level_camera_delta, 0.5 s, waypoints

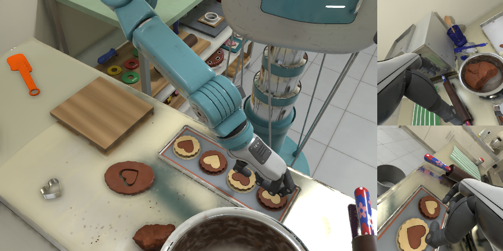R 161 597 371, 6 100 4, 81 -2 -59, 29, tips 17 16 107, 16 78 107, 6 43 72. L 224 233 295, 0 100 0, 21 0 98, 96, tips 15 12 123, 21 -106 124, 4 -106 125. Base. Camera 640, 2 75 66, 100 -3 0

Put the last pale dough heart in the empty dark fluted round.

R418452541497499503501t500500500i501500500m500500501 L500500500
